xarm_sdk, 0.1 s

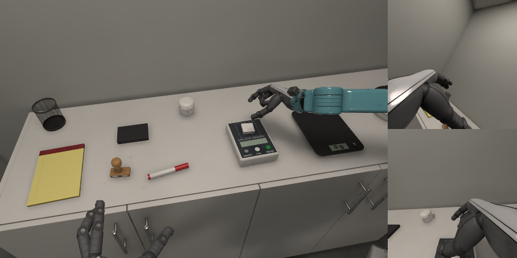R 538 -431 145, 64 42 -65, 55 -83 0, 43, tips 15 7 124, 15 86 126, 6 44 74. L 513 88 294, 43 -88 -19, -88 -36 -32, 96, tips 15 12 123, 21 -106 124, 4 -106 125. Camera 320 170 695, 42 -55 -72, -81 -58 -3
right.set_servo_cartesian([538.5, -431.3, 144.7, -179.7, -49.8, 33.3])
right.set_gripper_position(381)
right.move_thumb(15.3, 7.0, 124.3)
right.move_index(15.3, 86.3, 125.6)
right.move_middle(6.4, 43.8, 73.6)
left.set_servo_cartesian([512.9, 87.9, 293.9, -120.4, -68.4, -125.1])
left.set_gripper_position(850)
left.move_thumb(15.1, 11.9, 123.1)
left.move_index(21.2, -105.6, 124.3)
left.move_middle(4.1, -106.1, 125.3)

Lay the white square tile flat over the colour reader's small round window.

right.set_servo_cartesian([539.4, -431.7, 149.8, -179.6, -49.9, 33.1])
right.set_gripper_position(384)
right.move_thumb(15.3, 6.5, 124.3)
right.move_index(15.2, 86.5, 125.6)
right.move_middle(6.4, 43.8, 73.9)
left.set_servo_cartesian([512.9, 87.8, 293.8, -120.5, -68.4, -125.0])
